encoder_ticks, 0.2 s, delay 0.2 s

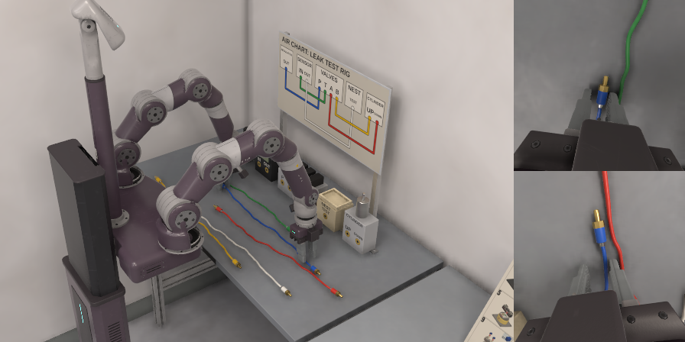R joints 9 41 22 94 -16 23 96, 458 -276 24, 0 -11 -99, -100 0 0, 32. L joints -4 42 22 97 -37 26 129, 450 216 19, 0 26 -97, 100 0 0, 25. Torso joints 756. Base. Camera -612 -1555 1438, 47 69 -55, 83 -56 0
2150,2512,2298,3114,1866,2313,3139,32,1997,2522,2294,3148,1628,2339,3511,25,756,0,0,2048

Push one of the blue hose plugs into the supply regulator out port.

2149,2526,2305,3105,1859,2300,3147,32,1998,2531,2299,3138,1622,2335,3521,25,756,0,0,2048
